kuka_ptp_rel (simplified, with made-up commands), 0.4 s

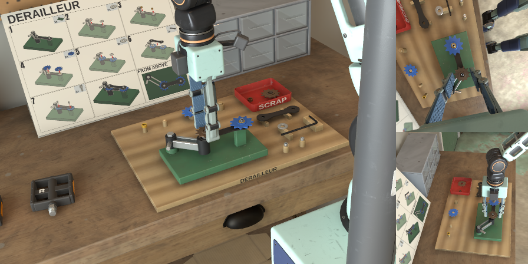R joints -16 19 0 115 0 47 106, 439 117 985, 0 0 -100, -100 0 0, 47. Torso joints 374. Base. Camera -425 452 1555, 79 -29 -53, -40 -91 -9

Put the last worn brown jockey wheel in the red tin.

PTP_REL {A1 -0.01, A2 -0.55, A3 -0.02, A4 -0.21, A5 0.01, A6 0.74, A7 -0.01}
GRIP(39.6)
